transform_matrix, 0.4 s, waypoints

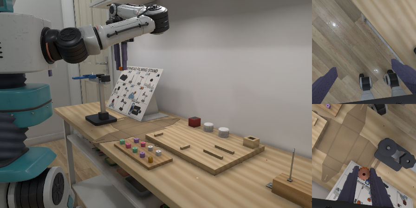R 380 -367 283, -2 -2 -100, 52 85 -2, 25. L 508 93 246, 0 0 -100, 0 -100 0, 128. Base. Camera -729 -469 359, 97 -5 -23, -6 -100 -1
right matrix: -0.851 0.525 -0.016 0.380 0.525 0.851 -0.019 -0.367 0.004 -0.025 -1.000 0.283; gripper: 0.025
left matrix: 1.000 0.001 0.000 0.508 0.001 -1.000 0.001 0.093 0.000 -0.001 -1.000 0.246; gripper: 0.128
base: 0.000 0.000 0.000

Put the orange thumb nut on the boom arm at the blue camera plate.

right matrix: -0.989 -0.145 -0.003 0.436 -0.145 0.989 -0.014 -0.287 0.005 -0.014 -1.000 0.301; gripper: 0.000
left matrix: 1.000 0.000 0.000 0.508 0.000 -1.000 0.000 0.092 0.000 0.000 -1.000 0.247
